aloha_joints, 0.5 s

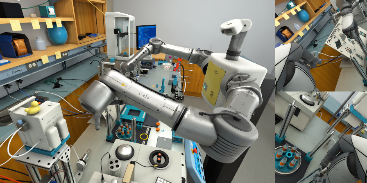R joints 94 42 -95 87 118 -37 -27, 702 -22 205, 0 0 -100, 23 97 0, 5, tips 16 37 134, 17 67 135, 7 48 68, -11 47 60. L joints 68 73 -50 84 121 -59 -38, 726 335 351, 13 -23 -96, -50 83 -26, 104, tips 9 10 133, 25 -112 135, 6 -113 135, -11 -113 131. Torso joints 856. Base. Camera 528 829 731, 4 -89 -46, -100 -6 3
[1.195, 1.269, -0.877, 1.463, 2.120, -1.034, -0.668, 1.00, 0.009, 0.010, 0.133, 0.025, -0.112, 0.135, 0.006, -0.113, 0.135, -0.011, -0.113, 0.131, 1.633, 0.741, -1.651, 1.519, 2.066, -0.648, -0.463, 0.04, 0.016, 0.037, 0.134, 0.017, 0.067, 0.135, 0.007, 0.048, 0.068, -0.011, 0.047, 0.060, 0.856, 0.000, 0.000, 0.000]

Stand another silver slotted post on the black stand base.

[1.195, 1.269, -0.877, 1.463, 2.120, -1.034, -0.668, 1.00, 0.009, 0.010, 0.133, 0.025, -0.112, 0.135, 0.006, -0.113, 0.135, -0.011, -0.113, 0.131, 1.622, 0.738, -1.652, 1.517, 2.058, -0.640, -0.466, 0.00, 0.018, 0.047, 0.131, 0.018, 0.057, 0.132, 0.007, 0.048, 0.068, -0.011, 0.047, 0.061, 0.856, 0.000, 0.000, 0.000]
